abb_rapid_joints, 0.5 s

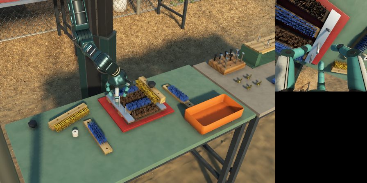R joints -53 12 86 40 -97 94, 244 333 113, 0 0 -100, 81 -58 0, 63, tips 0 -40 153, 35 20 153, -34 20 152. Torso joints 834. Base. Camera 1284 863 1044, -74 -30 -61, -40 92 4
MoveAbsJ [-52.7,11.7,86.3,40.4,-97.3,93.9], vmax, fine, tool0;
g_MoveTo 63.2;
Set_thumb [0.0,-39.9,152.7];
Set_index [34.7,20.1,152.6];
Set_middle [-34.3,19.8,152.3];
Set_torso [834.5];
Set_base [0.0,0.0,0.0];

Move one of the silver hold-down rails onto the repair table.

MoveAbsJ [-53.3,12.1,77.7,40.0,-91.2,88.3], vmax, fine, tool0;
g_MoveTo 63.5;
Set_thumb [0.0,-39.5,152.4];
Set_index [34.4,19.9,152.2];
Set_middle [-34.5,20.0,151.8];
